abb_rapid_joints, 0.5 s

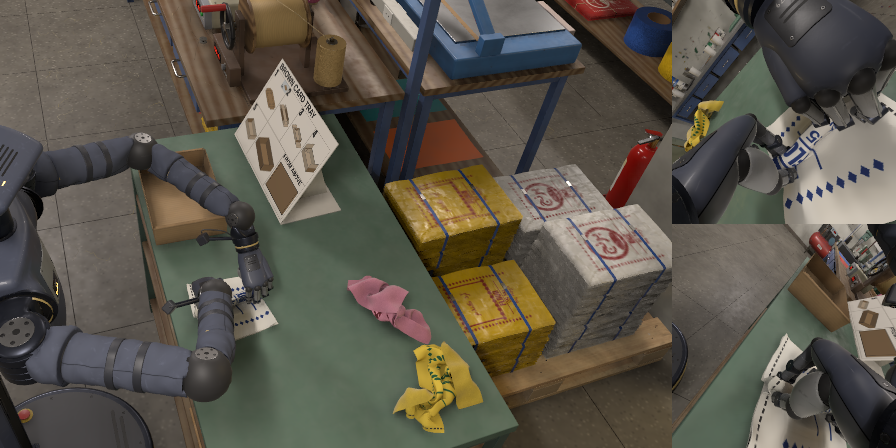R joints 95 32 -118 108 98 -28 -23, 440 -8 857, 5 2 -100, 1 100 2, 2, tips 14 31 125, 23 48 125, 7 48 126, -10 40 66, -22 39 59. L joints 77 25 -91 79 103 -49 -47, 564 -3 857, 9 -2 -100, 0 100 -2, 3, tips 14 -31 125, 24 -49 125, 7 -49 127, -10 -40 66, -22 -39 59. Torso joints 668. Base. Camera 226 -1037 2270, 33 62 -72, 93 -36 11
T_ROB_R: MoveAbsJ [94.8,31.7,-117.7,108.3,97.9,-27.6,-22.8], vmax, fine, tool0;
T_ROB_R: g_MoveTo 2.0;
T_ROB_R: Set_thumb [13.5,31.2,124.8];
T_ROB_R: Set_index [22.9,48.3,124.9];
T_ROB_R: Set_middle [7.1,48.0,125.8];
T_ROB_R: Set_ring [-10.0,40.2,65.5];
T_ROB_R: Set_little [-21.5,38.9,58.9];
T_ROB_L: MoveAbsJ [77.1,24.6,-91.1,78.6,103.3,-49.0,-47.1], vmax, fine, tool0;
T_ROB_L: g_MoveTo 3.4;
T_ROB_L: Set_thumb [14.1,-30.7,125.0];
T_ROB_L: Set_index [24.0,-49.2,125.4];
T_ROB_L: Set_middle [6.9,-49.1,126.6];
T_ROB_L: Set_ring [-10.0,-40.2,65.8];
T_ROB_L: Set_little [-21.7,-39.2,59.2];
Set_torso [667.6];
Set_base [0.0,0.0,0.0];

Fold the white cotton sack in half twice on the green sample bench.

T_ROB_R: MoveAbsJ [97.5,33.4,-114.9,110.3,100.7,-31.2,-22.9], vmax, fine, tool0;
T_ROB_R: g_MoveTo 0.0;
T_ROB_R: Set_thumb [17.1,60.1,114.8];
T_ROB_R: Set_index [20.9,39.3,119.9];
T_ROB_R: Set_middle [5.1,36.0,118.8];
T_ROB_R: Set_ring [-9.9,40.2,59.7];
T_ROB_R: Set_little [-21.0,39.9,54.3];
T_ROB_L: MoveAbsJ [79.9,25.4,-89.5,80.4,103.8,-51.9,-44.7], vmax, fine, tool0;
T_ROB_L: g_MoveTo 0.0;
T_ROB_L: Set_thumb [17.3,-60.4,114.1];
T_ROB_L: Set_index [20.9,-38.7,120.8];
T_ROB_L: Set_middle [4.3,-35.7,118.6];
T_ROB_L: Set_ring [-10.0,-40.2,61.1];
T_ROB_L: Set_little [-20.6,-40.2,55.8];
